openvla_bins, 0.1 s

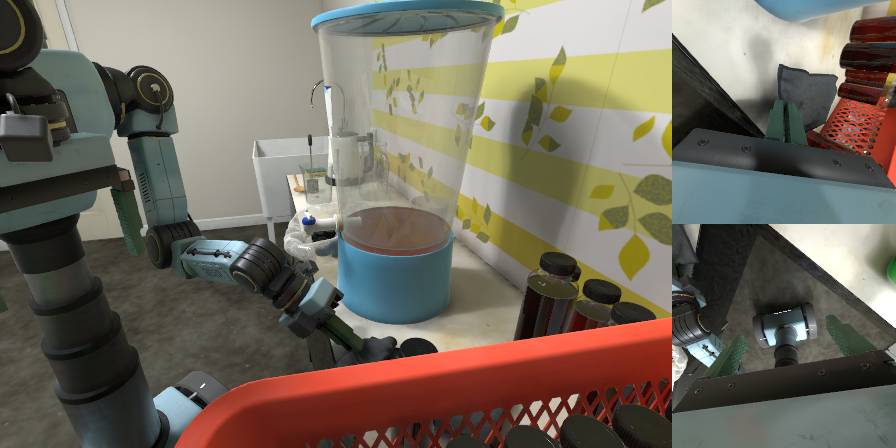R -259 42 335, 3 92 40, -55 34 -76, 110. L 30 203 576, 75 65 11, 55 -52 -65, 5. Camera 1224, -3 -92 -40

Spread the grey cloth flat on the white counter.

128 128 128 128 128 128 255 128 128 128 128 128 128 51
